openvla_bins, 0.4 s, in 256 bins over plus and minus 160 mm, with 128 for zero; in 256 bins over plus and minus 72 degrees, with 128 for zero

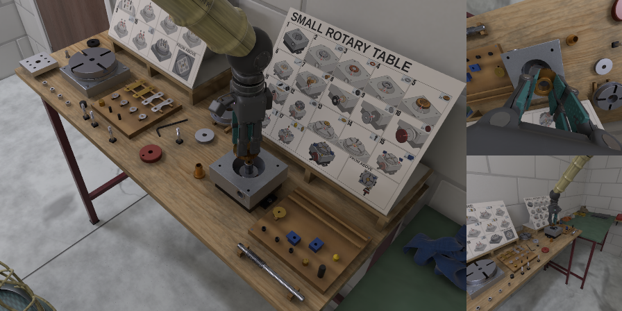R 28 -31 944, -1 70 72, -26 -69 67, 29. Base. Camera 1650, 0 -70 -71

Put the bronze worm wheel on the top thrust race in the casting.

134 144 127 128 128 128 46 128 128 128
